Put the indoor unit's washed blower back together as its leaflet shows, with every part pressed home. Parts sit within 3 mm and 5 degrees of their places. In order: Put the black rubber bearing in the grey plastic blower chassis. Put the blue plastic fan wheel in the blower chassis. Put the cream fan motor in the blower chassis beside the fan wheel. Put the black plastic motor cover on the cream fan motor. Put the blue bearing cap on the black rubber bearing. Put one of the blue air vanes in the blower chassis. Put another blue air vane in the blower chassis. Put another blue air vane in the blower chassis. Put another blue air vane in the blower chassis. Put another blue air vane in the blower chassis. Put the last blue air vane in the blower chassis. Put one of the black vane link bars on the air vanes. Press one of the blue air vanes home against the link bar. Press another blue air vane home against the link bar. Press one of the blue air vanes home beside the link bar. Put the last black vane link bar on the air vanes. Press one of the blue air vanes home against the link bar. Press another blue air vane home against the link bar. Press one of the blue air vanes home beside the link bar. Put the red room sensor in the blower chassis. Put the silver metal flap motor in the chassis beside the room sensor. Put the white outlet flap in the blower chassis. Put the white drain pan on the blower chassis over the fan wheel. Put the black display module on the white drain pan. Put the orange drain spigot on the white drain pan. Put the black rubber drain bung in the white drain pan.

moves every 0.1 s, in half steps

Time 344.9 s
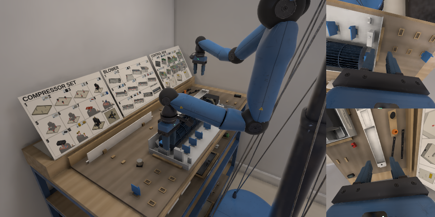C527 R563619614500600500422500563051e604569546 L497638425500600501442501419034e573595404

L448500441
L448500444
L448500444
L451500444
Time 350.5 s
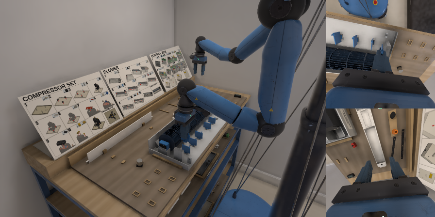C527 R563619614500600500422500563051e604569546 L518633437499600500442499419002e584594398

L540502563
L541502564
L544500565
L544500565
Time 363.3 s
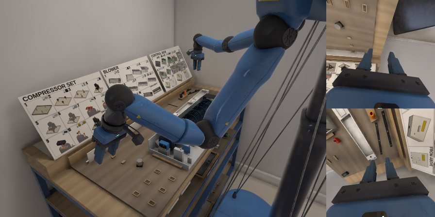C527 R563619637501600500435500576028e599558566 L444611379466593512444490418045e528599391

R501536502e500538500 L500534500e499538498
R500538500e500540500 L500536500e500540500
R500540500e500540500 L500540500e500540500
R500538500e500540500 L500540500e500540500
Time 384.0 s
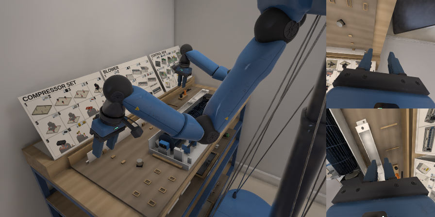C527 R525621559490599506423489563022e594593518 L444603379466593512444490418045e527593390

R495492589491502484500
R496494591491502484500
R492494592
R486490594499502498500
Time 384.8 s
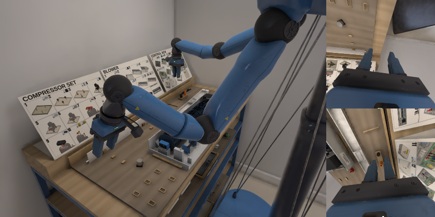C527 R520618600501600499424502565022e579562545 L444603379466593512444490418045e527593390

R493496525
R497498507
R500500500
hold
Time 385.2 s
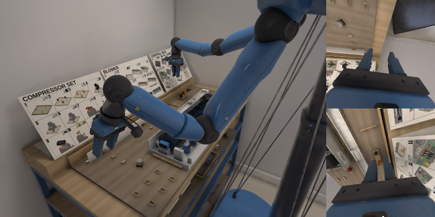C527 R519618602501600500424501565022e577557548 L444603379466593512444490418045e527593390

L504500502500502500503
L511506512497508502500
L522514521494516502493
L536520533491524504500
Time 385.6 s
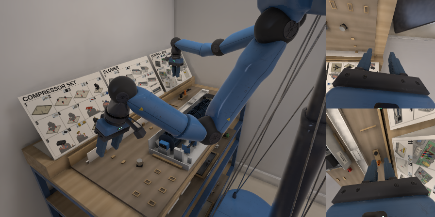C527 R519618602501600500424501565022e577558547 L448606382466593512437487424048e530595392

L546524541488528504485
L549524541488530504500
L546522541488532504487
L545522542488532501500
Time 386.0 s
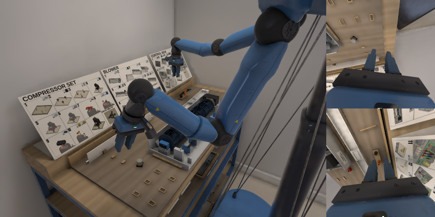C527 R519618602501600500424501565022e577558547 L458611392466593511421478443028e541601397

L546522544489530498495
L546522541489530498500
L548520540490532500496
L549520538489532498500
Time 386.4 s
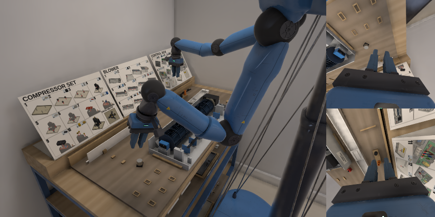C527 R519618602501600500424501565022e577558547 L469616401469595510410474465019e551605401

L548520537489530498495
L548522540489530498500
L548522540489530495496
L548522540489530495500
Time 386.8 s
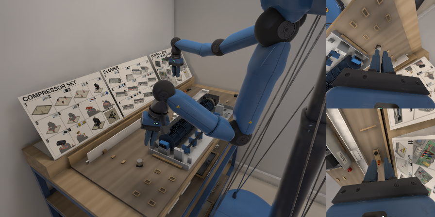C527 R519618602501600500424501565022e577558547 L479621410474596508404475489010e561607404

L545524539489530495497
L546526541489530495500
L548526544491530494495
L549524541491530494500
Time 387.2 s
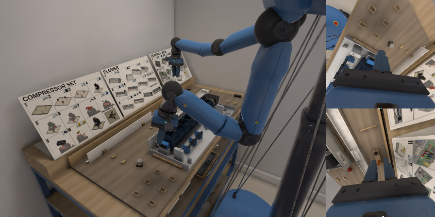C527 R519618602501600500424501565022e577558547 L490626419479598506403478514000e570608404

L549524538491530494500
L551524540494526492500
L549522541497522492500
L549522541499522491500
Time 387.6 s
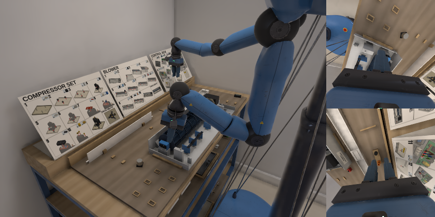C527 R519618602501600500424501565022e577558547 L501632428485599505407484533000e577608403

L551524540497522490500
L550524543497520490500
L549524541497520492500
L549522541497520492500
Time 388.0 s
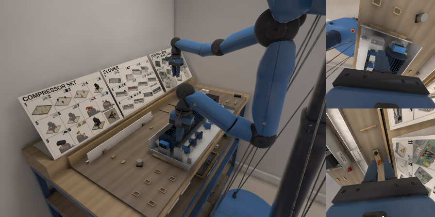C527 R519618602501600500424501565022e577558547 L510636436491600504412491547000e581608400

L547524538496520491500
L536528531495516489500
L526532523496512491500
L512536514498506494500
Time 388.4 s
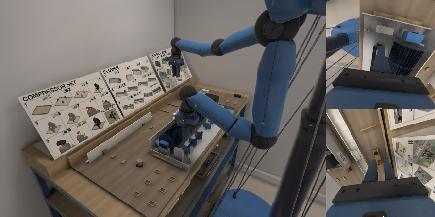C527 R519618602501600500424501565022e577558547 L519644444499600500419499558000e581607399

L502536503
L498528501
L498520501
L500510500500500500500
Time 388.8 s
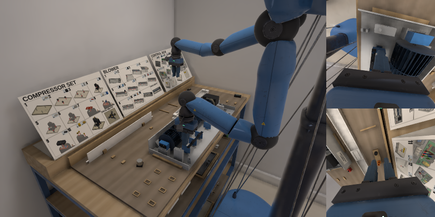C527 R519618602501600500424501565022e577558547 L519650444500600500418500558000e582607399

hold
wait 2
L500502500
L501506502
L501506502
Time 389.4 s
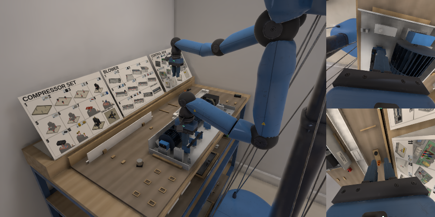C527 R519618602501600500424501565022e577558547 L519650444500600500418500558000e582607398

L501506502
L500506500
L500504500
L500504500
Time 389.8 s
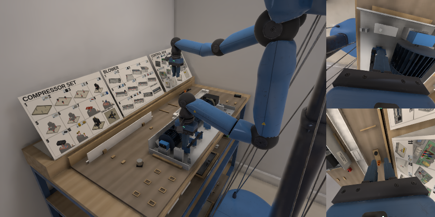C527 R519618602501600500424501565022e577558547 L519651444500600500418500558000e582607398

L500506500
L500510500
L500512500
L500500500
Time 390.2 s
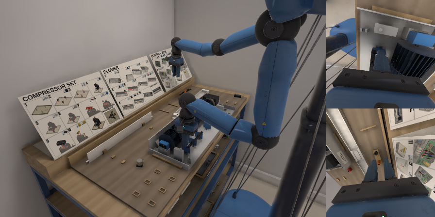C527 R520618602501600500424501565022e577558547 L519651444500600500418500558000e582607398

hold
hold
hold
hold
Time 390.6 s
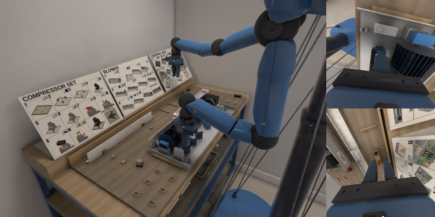C527 R519618602501600500424501565022e577558547 L519651444500600500418500558000e582607398

hold
L501492502
L503482505
L509478513
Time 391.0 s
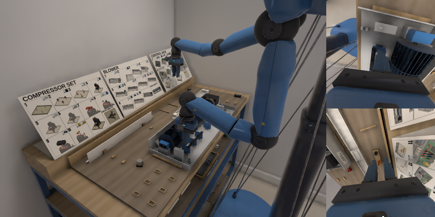C527 R519618602501600500424501565022e577558547 L519649445500600500418500558000e582607398

L518482522
L523490525
L524498530
L524498530
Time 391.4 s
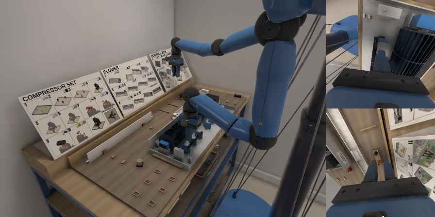C527 R519618602501600500424501565022e577558547 L524647451500600500418500558000e581607398

L524498530
L522500531
L521506529
L514514520
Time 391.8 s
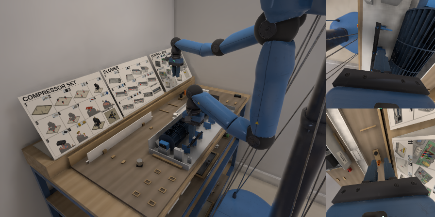C527 R519618602501600500424501565022e577558547 L529648458500600500419500558000e579608399

L506518508
L501512502
hold
hold
hold
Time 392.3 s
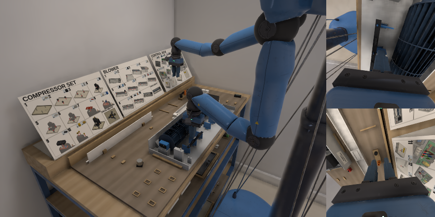C527 R519618602501600500424501565022e577558547 L529650458500600500418500558000e579608398

hold
L500502500
L500504500
L500504500
L500504500
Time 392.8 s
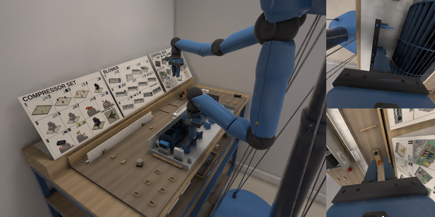C527 R519618602501600500424501565022e577558547 L529651458500600500418500558000e579608398

L500506500
L502506499
L502506499
L502510499
L502512499
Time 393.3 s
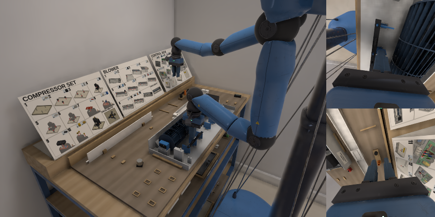C527 R520618602501600500424501565022e577558547 L529651458500600500418500558000e579607398

L500500500
hold
hold
hold
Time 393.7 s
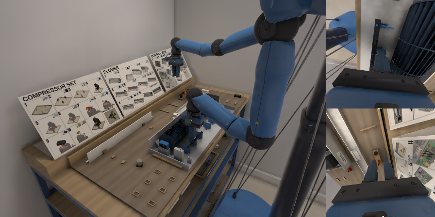C527 R519618602501600500424501565022e577558547 L529651459500600500418500558000e579608398

hold
hold
L500490500
L501480504
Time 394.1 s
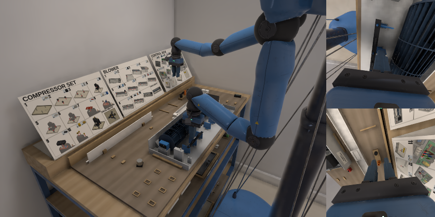C527 R519618602501600500424501565022e577558547 L529650459500600500418500558000e579608398

L508478514
L517484520
L521490527
L524496530
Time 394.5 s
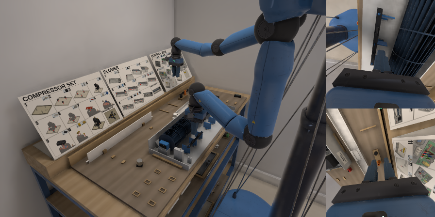C527 R519618602501600500424501565022e577558547 L533647464500600500419500558000e577608400

L525498531
L524500534
L523502533
L521506527
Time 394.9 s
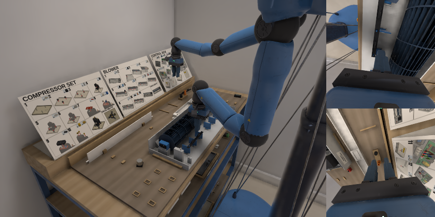C527 R519618602501600500424501565022e577558547 L538647471500600500418500558000e575608403

L514514517
L507518510
L502512503
hold
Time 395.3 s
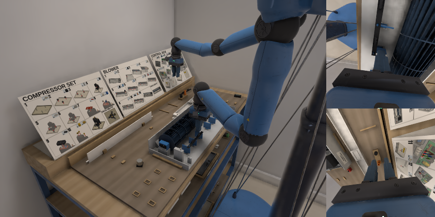C527 R519618602501600500424501565022e577558547 L540650473500600500418500558000e575608403

hold
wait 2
L502502499
L502504499
L500504500
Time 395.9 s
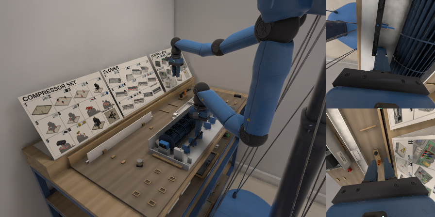C527 R519618602501600500424501565022e577558547 L540651473500600500418500558000e575608403

L500504500
L500504500
L500504500
L500506500
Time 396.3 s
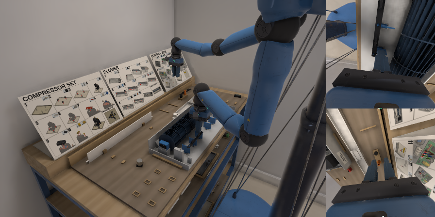C527 R519618602501600500424501565022e577558547 L540651473500600500418500558000e575608403

L500510500
L500512500
L500500500
hold
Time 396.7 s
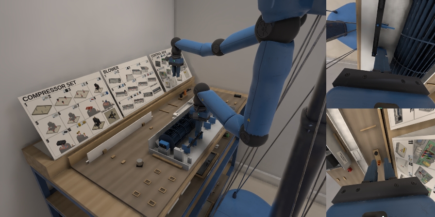C527 R519618602501600500424501565022e577558547 L540651473500600500418500558000e575608403

hold
hold
hold
hold
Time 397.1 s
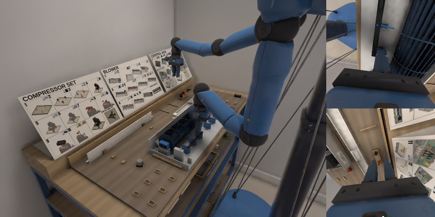C527 R519618602501600500424501565022e577558547 L540651473500600500418500558000e575608403

hold
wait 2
L502500499
L502502499
L500504500
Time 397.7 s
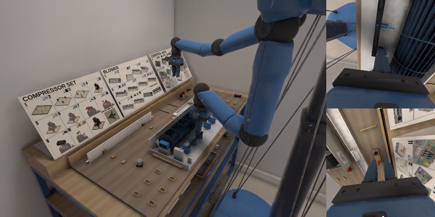C527 R519618602501600500424501565022e577558547 L540651473500600500418500558000e575608403

L500506500
L500508500
L502510499
hold
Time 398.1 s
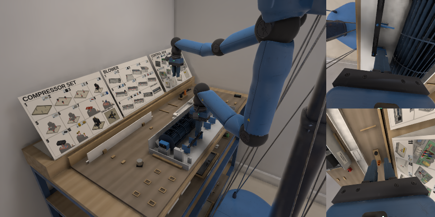C527 R520618602501600500424501565022e577558547 L540652473500600500418500558000e575608403

L500512497
L499514498
L499516498
L500518497
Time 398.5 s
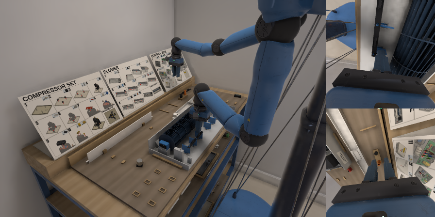C527 R520618601501600500424501565022e577558547 L540652473500600501418500558000e575608403

L500500500
L499500498
hold
hold
